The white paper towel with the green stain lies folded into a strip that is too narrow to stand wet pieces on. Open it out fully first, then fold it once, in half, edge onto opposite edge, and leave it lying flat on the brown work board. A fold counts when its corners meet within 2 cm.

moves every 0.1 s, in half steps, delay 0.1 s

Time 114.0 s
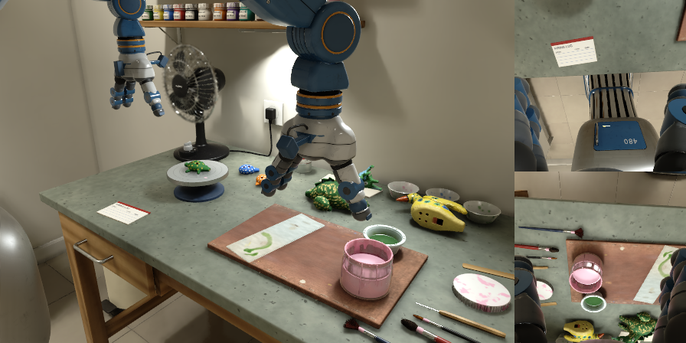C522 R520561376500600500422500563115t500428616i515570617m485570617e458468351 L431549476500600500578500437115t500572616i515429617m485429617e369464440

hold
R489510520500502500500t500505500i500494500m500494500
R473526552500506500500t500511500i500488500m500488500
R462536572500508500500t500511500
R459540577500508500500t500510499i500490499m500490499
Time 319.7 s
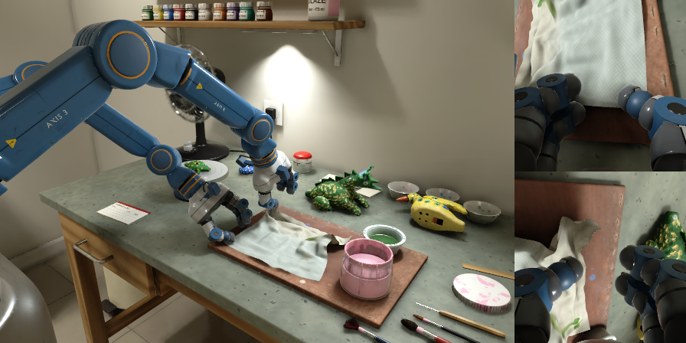C522 R512603465529588536556453569029t500473616i515526618m485525618e447515400 L486613445572565476442537427030t500527616i515475617m485475618e381539466

R492536514 Lt500505502
R497532505
R503526504
R508512509
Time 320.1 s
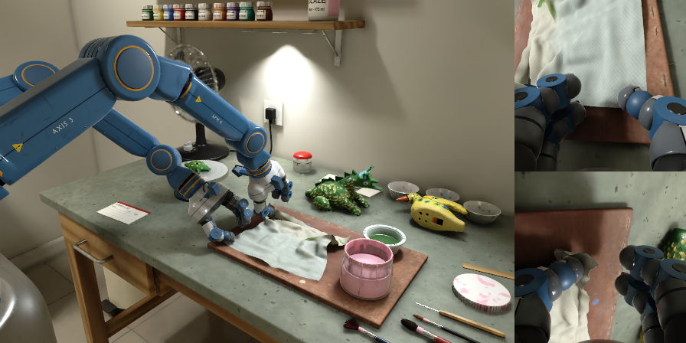C522 R510610469530588537555453569029t500473616i515526618m485525618e447520404 L486613445572565476442537427030t500527616i515475617m485475618e381539466

R510504512
R511500514502500500500
R511498516
R511498516502500498500
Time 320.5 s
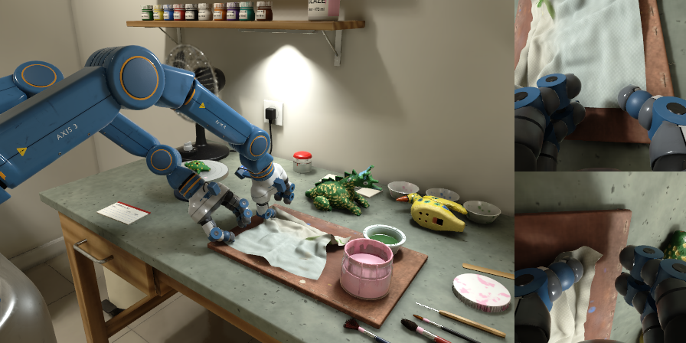C522 R512612472530588537555452568029t500473616i515526618m485525618e448524405 L486613445572565476442537427030t500527616i515475617m485475618e381539466

R513500514
R513500514 Lt500506501
R511500514502500500500
R511500514
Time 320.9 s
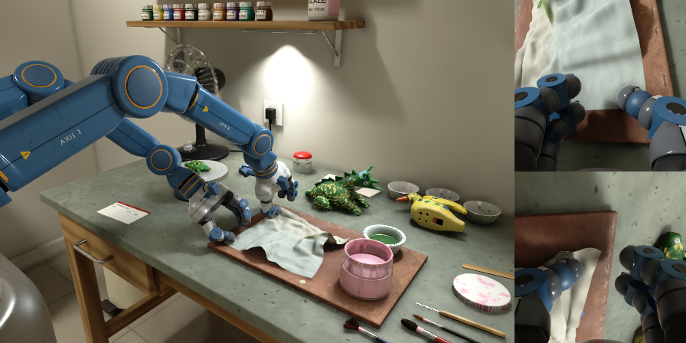C522 R514612475530587538555452568029t500473616i515526618m485525618e449528407 L486613445572565476442537427029t500527616i515475617m485475618e381539466

R511500516502500498500
R511498516
R508498513
R505500507
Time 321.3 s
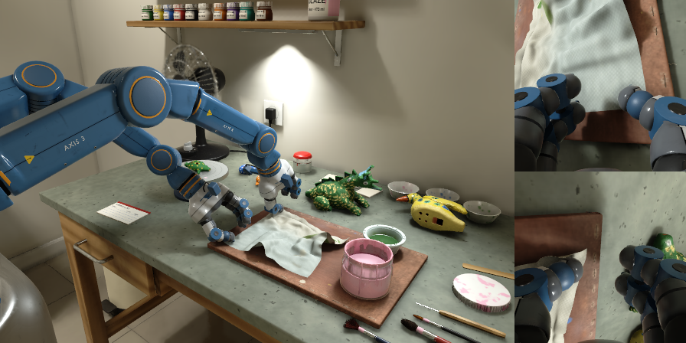C522 R516612478531587539554450568029t500473616i515526618m485525618e450532408 L486613445572565476442537427030t500527616i515475617m485475618e381539466

hold
hold
hold
Le497512507
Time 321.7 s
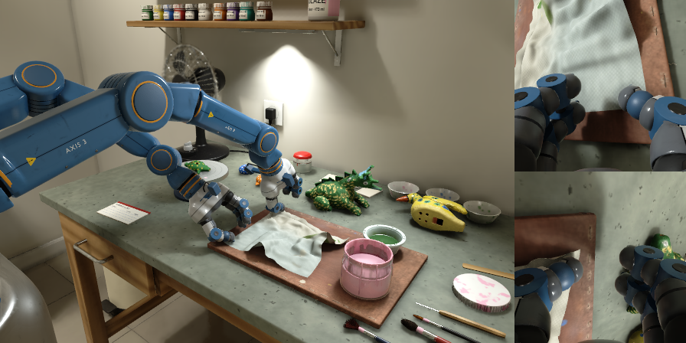C522 R517612479531587539554450568029t500473616i515526618m485525618e450534408 L486613445572565476442537427030t500527616i515475617m485475618e381539466

hold
Lt500505502e494516509
Le490522512
Le488528514
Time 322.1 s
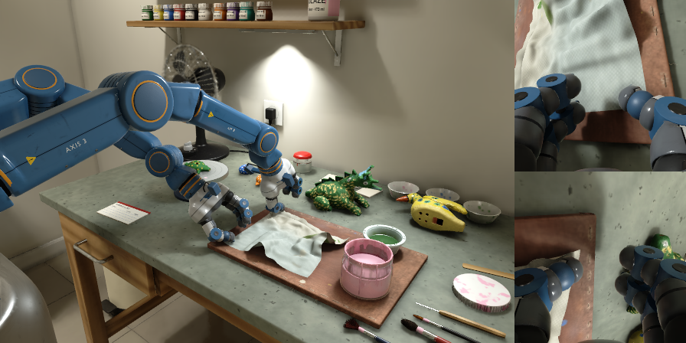C522 R517612479531587539554450568029t500473616i515526618m485525618e450534408 L486613445572565476442537427030t500527616i515475617m485475618e380541467

Le486530515
L498500498e486524513
L500480498
L505458493
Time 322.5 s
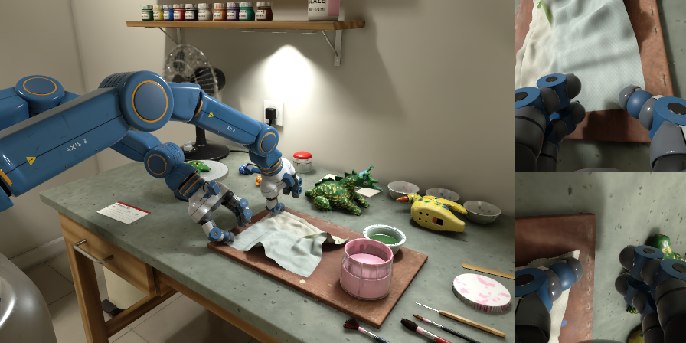C522 R517612479531587539554450568029t500473616i515526618m485525618e450534408 L486613445572566476442537428031t500529617i515475617m485475618e377546470

L518450485502498498500t500499500
L532458474502492498500t500496499
L548472465502486498500
L561482454501484496500t500497499
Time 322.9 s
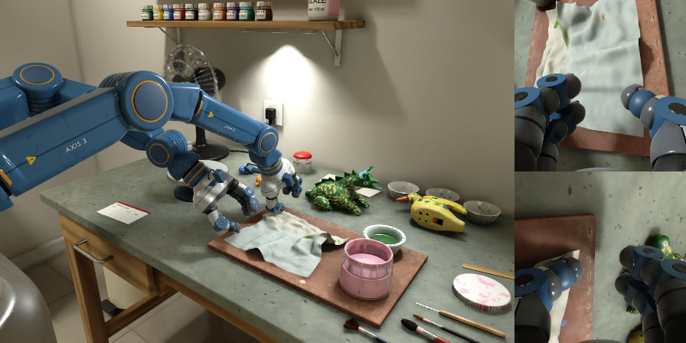C522 R517612480531587539554450568029t500473616i515526618m485525618e450534408 L491604441573565479445538426032t500529617i515475617m485475618e380539466

L568490447501484494500e579450396
L572496446501482496500e579460378
L572504446502480498500e574488381
L572510448502480498500e562522403
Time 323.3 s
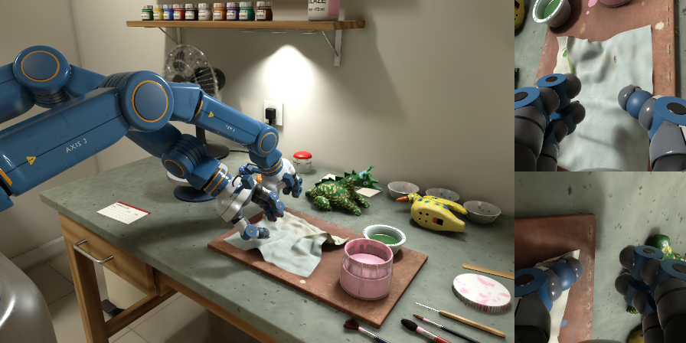C522 R517612479531587539554450568029t500473616i515526618m485525618e450534408 L506602429577563489456540420030t500527616i515475617m485475618e396529445

L567518453500482500500e550548428
L556526461500484500500e540562450
L538534475500490500500e527560469
L522536488e519550480
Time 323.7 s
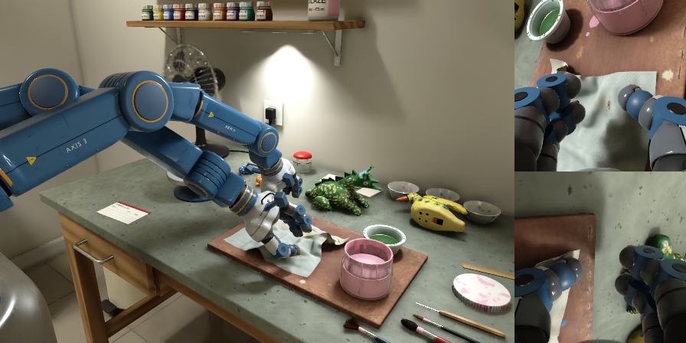C522 R517612479531587539554450568029t500473616i515526618m485525618e450534408 L519607420578563499466540415030t500527616i515475617m485475618e407538429

L509534494e510534488
L504528497e506522491
L503516493e503512491
L502506487e504504489
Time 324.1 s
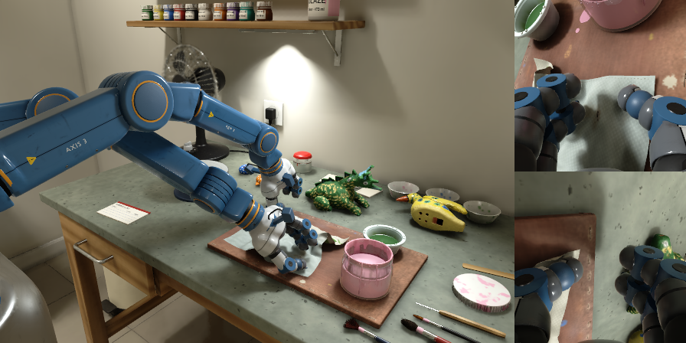C522 R517612479531587539554450568029t500473616i515526618m485525618e450534408 L521613418578562499467540415029t500526616i515475617m485475618e409545426

L503504485t500501500e502504489
L503502483e503504491
L503502483t500503501
L503502483
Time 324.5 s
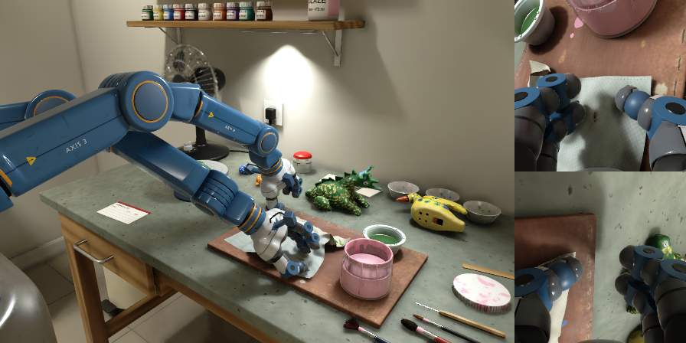C522 R517612479531587539554450568029t500473616i515526618m485525618e450534408 L522613415578562499467540415028t500525615i515475617m485475618e410546424

L501502486t500504501
L502502487
L501502492t500504501
Lt500504501
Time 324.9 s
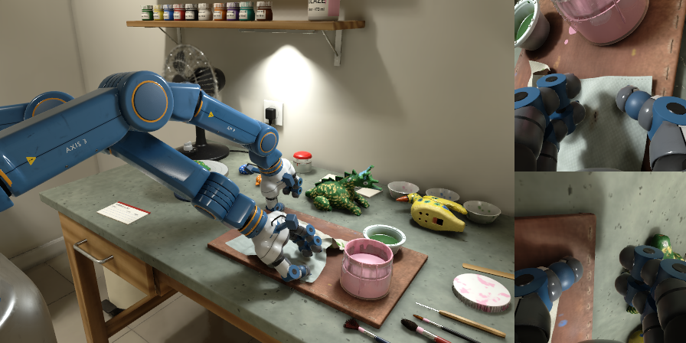C522 R517612479531587539554450568029t500473616i515526618m485525618e450534408 L523613413578562499467540415028t500526615i515475617m485475618e411546422

Lt500504501
Lt500505502
R500492498
R501472496e492482499
R505454493t500497500i500503500m500504500
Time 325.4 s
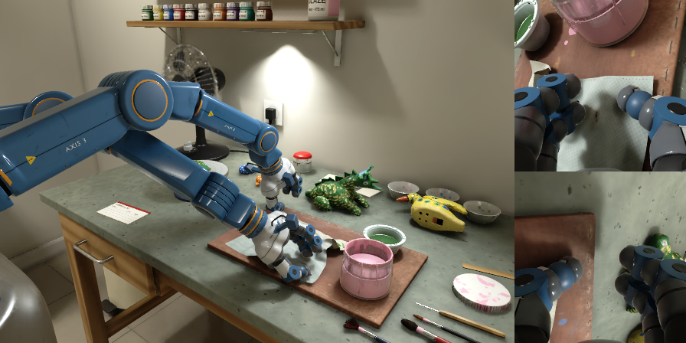C522 R517611479531587539554450568029t500473616i515526618m485525618e450533408 L523613413578562499467540414029t500527616i515475617m485475618e411546422

R509450484503498504500t500491500i500509500m500509500
R517456470502496510500t500486500i500514500m500514500
R527462457503492518500t500487500i500513500m500513500 Lt500504501
R533466447506490523500
